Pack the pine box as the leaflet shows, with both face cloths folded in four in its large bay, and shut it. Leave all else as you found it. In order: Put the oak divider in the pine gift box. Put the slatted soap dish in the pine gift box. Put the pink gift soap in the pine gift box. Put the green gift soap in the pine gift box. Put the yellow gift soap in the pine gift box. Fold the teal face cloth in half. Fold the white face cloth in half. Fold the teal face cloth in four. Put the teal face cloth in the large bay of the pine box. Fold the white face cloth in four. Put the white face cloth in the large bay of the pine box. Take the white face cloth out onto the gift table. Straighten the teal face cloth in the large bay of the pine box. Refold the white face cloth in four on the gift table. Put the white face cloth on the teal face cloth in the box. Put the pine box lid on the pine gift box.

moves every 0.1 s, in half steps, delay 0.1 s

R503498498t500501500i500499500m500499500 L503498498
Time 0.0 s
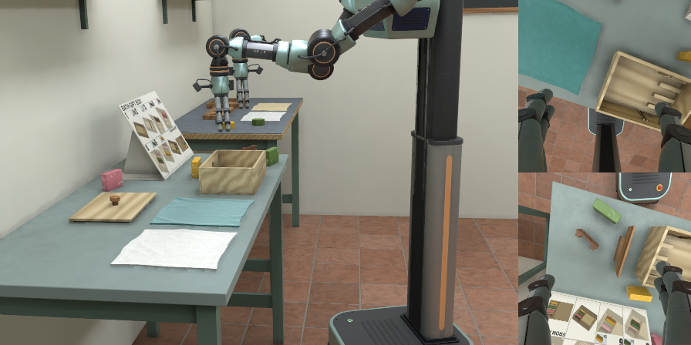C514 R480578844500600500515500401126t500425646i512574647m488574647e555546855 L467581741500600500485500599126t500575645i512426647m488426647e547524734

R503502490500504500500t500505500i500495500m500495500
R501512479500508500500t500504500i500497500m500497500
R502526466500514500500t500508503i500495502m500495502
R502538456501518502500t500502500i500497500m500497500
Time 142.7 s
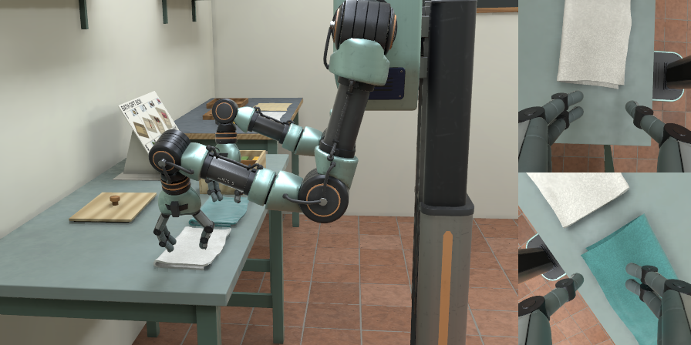C514 R474620675499599485423508563054t500464645i512535647m488535647e550585673 L455619580506594533599499485054t500536646i512465647m488465647e528585549

R498494547506530495500 L478494491492500503500t500496500i500503500m500503500
R497492545508530497500 L480496490491500502500t500501500i500501500m500501500
R497494542508530497500 L481496492493498500500
R498498540506530498500 L482496493494498502500t500501500
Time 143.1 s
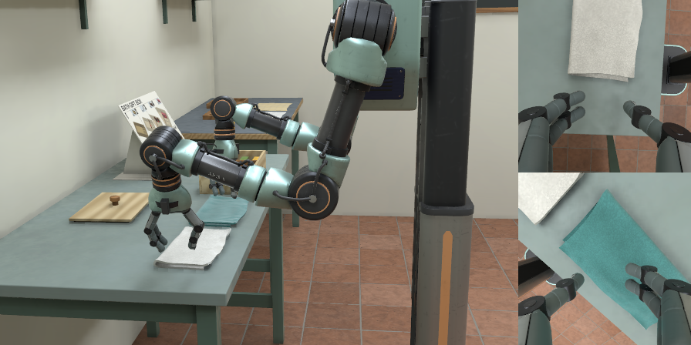C514 R472619686500600491439507579053t500465645i512535647m488534647e549583681 L450619578505596527599499486049t500533646i512467647m488467647e524583550

R499498541506530498500 L483496491494500502500
R499498541506530498500 L483496491496500501500
R498498540503530498500 L484496492496500501500
R498500540503530498500 L482494493494500502500
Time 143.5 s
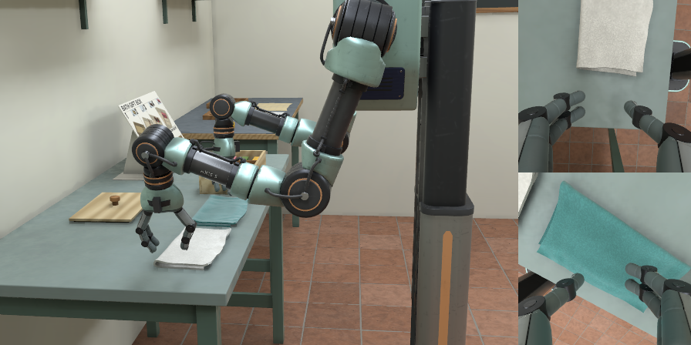C514 R472619695500600495459505591053t500465645i512534647m488534647e548582688 L446618576504597524599499486050t500534646i512467647m488467647e520582551

R499500538504530499500 L481494495494500502500
R502502539504530499500 L484496495496500501500
R503502538503530500500 L485496494496500501500
R503502538503530500500 L484498492496500501500
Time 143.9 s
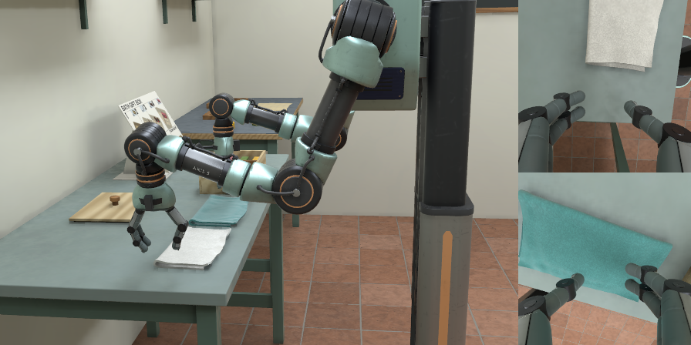C514 R471620703500600497481503598053t500465645i512534647m488534647e548579694 L442618575504598520599499486050t500534646i512467647m488467647e516581552

R502504536502530499500 L488498494496500501500
R500504533502528499500 L492498496
R499514531503528500500 L496498498
R499526526503524500500 L499498498
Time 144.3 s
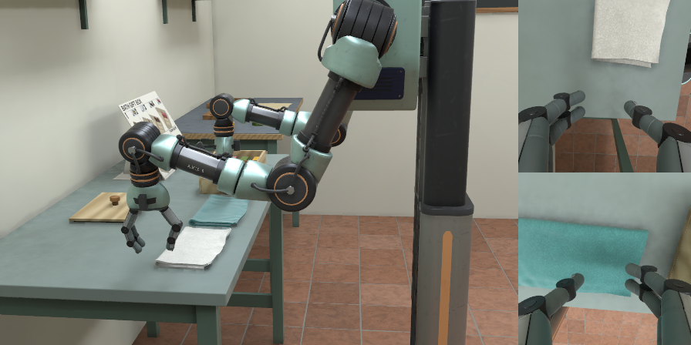C514 R471622711500600498503502600053t500465645i512534647m488534647e548577700 L439618574504598517599499486050t500534646i512467647m488467647e514579552

R502526516502516499500
R503520508500510500500
R504510502
hold
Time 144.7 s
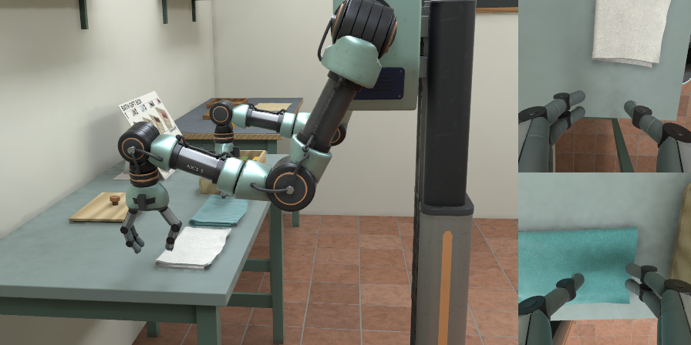C514 R471627715501600499514501599053t500465645i512534647m488534647e548576701 L439618574503598517599499486050t500534646i512467647m488467647e513579552

hold
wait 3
R500498497
hold
hold
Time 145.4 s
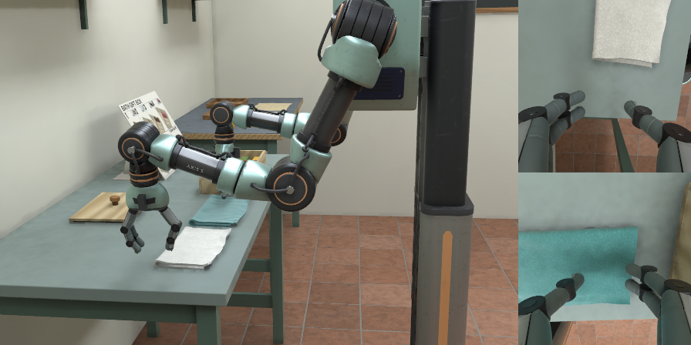C514 R471627715500600499514501599053t500465645i512534647m488534647e549577701 L439618574503598517599499486050t500534646i512467647m488467647e513579552

hold
R499504498
R497516500
R499520498
R502514499
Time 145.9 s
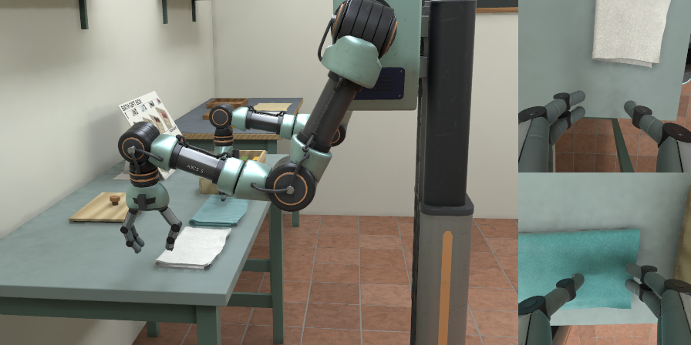C514 R470630715501600499514501599053t500465645i512534647m488534647e548577700 L439618574503598517599499486050t500534646i512467647m488467647e513579552

R502508499
R502506499
R502504499
R502504499
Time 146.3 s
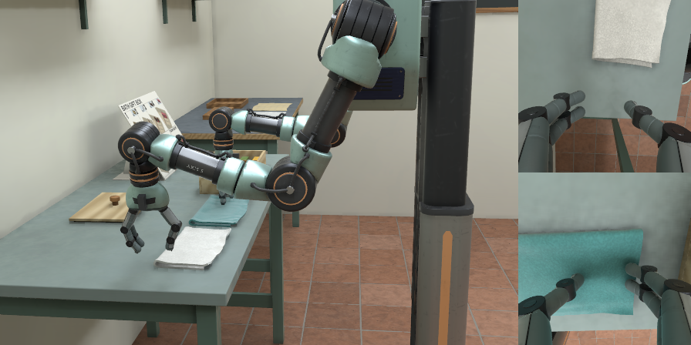C514 R470632715500600499514501599053t500465645i512534647m488534647e548577699 L439617574503598517599499486050t500534646i512467647m488467647e513579552

R502506499
R502506499
R503506498
hold
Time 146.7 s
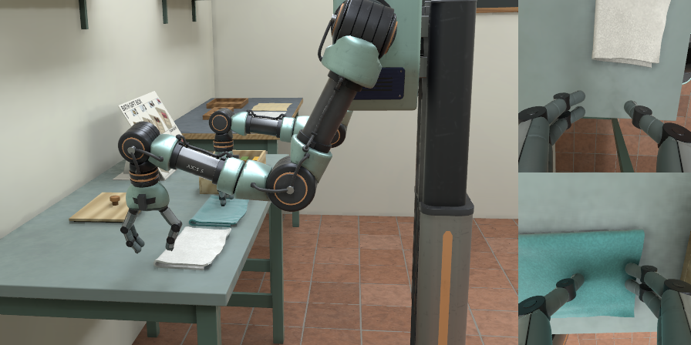C514 R470633715500600499514501599053t500465645i512534646m488534647e548577698 L439617574503598517599499486050t500534646i512467647m488467647e513579552

hold
hold
R502504499
R502506499
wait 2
Rt500502500i500497500m500497500
Rt500508499i500494499m500494499
Rt500516497i500488498m500488498
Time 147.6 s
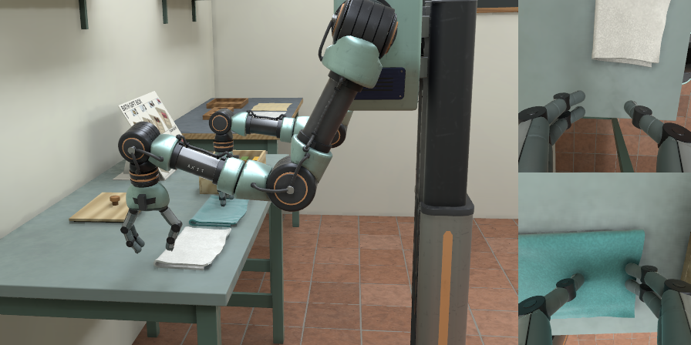C514 R470633715500600500514500599052t500465645i512534646m488534646e548577698 L439617574503598517599499486050t500534646i512467647m488467647e513579552

Rt500522494i500484497m500483497
Rt500518495i500485497m500485497
Rt500509498i500490499m500490499
R504502499t500501502i500496501m500496501
